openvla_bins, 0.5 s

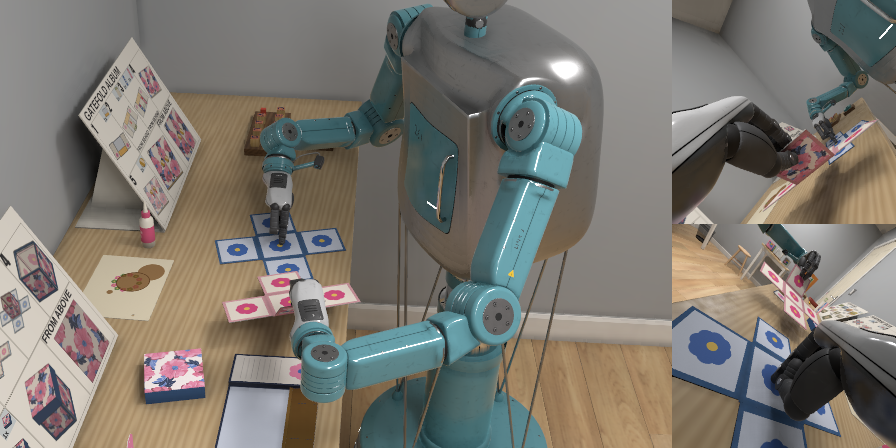R -114 31 1859, -4 96 27, -4 27 -96, 0, tips 21 44 80, 18 46 124, 6 44 75. L -57 137 1506, -20 14 97, 13 98 -11, 0, tips 15 -41 123, 21 -52 125, 4 -53 125. Base. Camera 1040, 3 -84 -54

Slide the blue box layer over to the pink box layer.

124 162 76 128 128 128 0 128 128 128 127 130 129 128 128 128 128 128 128 128 128 128 0 128 128 128 128 128 128 128 128 128 128 128 128
